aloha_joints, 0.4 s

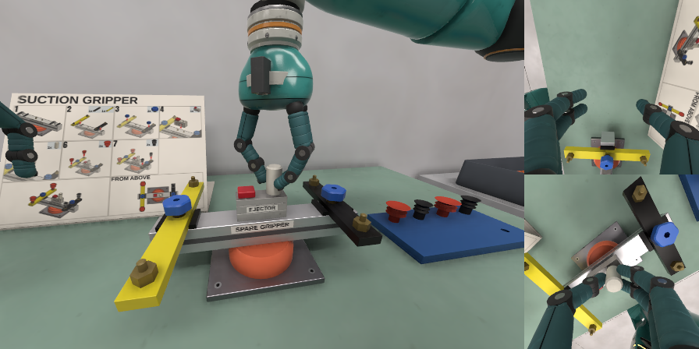R joints 81 57 -58 115 92 -99 -147, 399 -146 143, 0 0 -100, -75 -67 0, 13, tips 0 -15 145, 12 15 147, -12 15 146. L joints 90 57 -67 95 -85 94 43, 484 173 157, 0 0 -100, 97 -25 0, 69, tips 0 44 145, 12 -43 147, -12 -43 147. Torso joints 482. Base. Head -24 20. Camera 193 -38 228, 86 -38 -34, -41 -91 0
[1.569, 0.987, -1.170, 1.663, -1.491, 1.640, 0.758, 0.55, 0.000, 0.044, 0.145, 0.012, -0.043, 0.147, -0.012, -0.043, 0.147, 1.421, 0.987, -1.009, 2.007, 1.598, -1.720, -2.559, 0.10, 0.000, -0.015, 0.145, 0.012, 0.015, 0.147, -0.012, 0.015, 0.146, 0.482, 0.000, 0.000, 0.000, -0.421, 0.350]

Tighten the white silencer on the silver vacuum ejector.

[1.570, 0.989, -1.170, 1.666, -1.491, 1.641, 0.760, 0.55, 0.000, 0.044, 0.145, 0.012, -0.043, 0.146, -0.012, -0.043, 0.146, 1.433, 1.001, -1.026, 2.009, 1.609, -1.705, -1.800, 0.00, 0.000, -0.002, 0.140, 0.012, 0.004, 0.143, -0.012, 0.006, 0.143, 0.482, 0.000, 0.000, 0.000, -0.420, 0.350]
